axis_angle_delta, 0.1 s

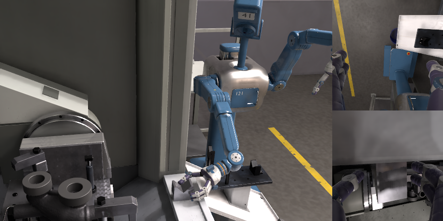R 759 -482 865, 26 -92 -30, 96 28 -1, 78, tips 0 -48 145, 12 47 147, -12 47 147. L 548 225 1161, 0 0 -100, 0 -100 0, 126, tips 0 75 145, 12 -74 147, -12 -74 147. Camera 1815 -826 1776, -87 20 -45, 21 98 3

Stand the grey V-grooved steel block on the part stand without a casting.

right position: 0.4 -0.6 -0.1; rotation: -0.06 -0.98 0.17 0.3; gripper: 7.5; thumb: 0.0 0.1 0.0; index: 0.0 -0.3 0.0; middle: 0.0 -0.3 0.0
left position: 0.0 0.0 0.0; rotation: 0.18 -0.98 -0.02 0.1
